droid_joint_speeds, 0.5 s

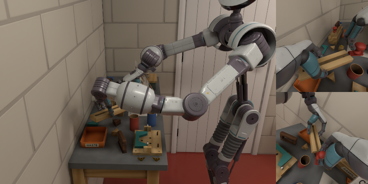R joints 77 21 -74 107 35 -90 71, 660 112 198, 1 2 -100, 99 11 2, 30, tips 21 32 153, 30 83 155, 5 82 154. L joints 63 29 -31 64 80 -86 -29, 796 213 156, -30 -22 -93, -62 78 2, 52, tips 22 -19 153, 29 -91 154, 6 -91 154. Torso joints 555. Base. Camera 692 1511 815, -5 -92 -39, -100 5 0

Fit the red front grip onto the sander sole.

[-0.01, -0.01, -0.01, -0.02, 0.00, 0.03, -0.03, 0.87, 0.000, 0.000, 0.000, 0.000, 0.000, 0.000, 0.000, 0.000, 0.000, 0.00, 0.00, 0.00, 0.00, 0.00, 0.00, 0.00, 0.69, 0.000, 0.000, 0.000, 0.000, 0.000, 0.000, 0.000, 0.000, 0.000, 0.000, 0.000, 0.000, 0.000]
